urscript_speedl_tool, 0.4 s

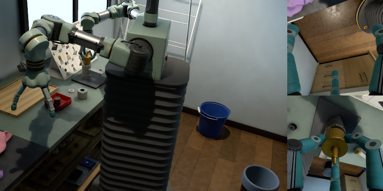R -266 831 1857, 0 100 0, 54 0 84, 43, tips 0 -30 146, 25 14 146, -26 15 146. L -313 650 989, 0 100 0, 15 0 99, 142, tips 0 82 147, 71 -41 147, -71 -41 147. Base. Camera 1786, 6 50 87, 99 -11 0

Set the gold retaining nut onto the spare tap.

speedl(in_tool([0.000, 0.001, 0.000, 0.00, 0.01, 2.18]), a=5) # right
rq_move(204) # right
set_thumb([0.000, 0.000, 0.000]) # right
set_index([0.000, 0.000, 0.000]) # right
set_middle([0.000, 0.000, 0.000]) # right
speedl(in_tool([0.000, 0.000, 0.000, 0.00, 0.00, 0.00]), a=5) # left
rq_move(0) # left
set_thumb([0.000, 0.000, 0.000]) # left
set_index([0.000, 0.000, 0.000]) # left
set_middle([0.000, 0.000, 0.000]) # left
set_base([0.000, 0.000, 0.000])
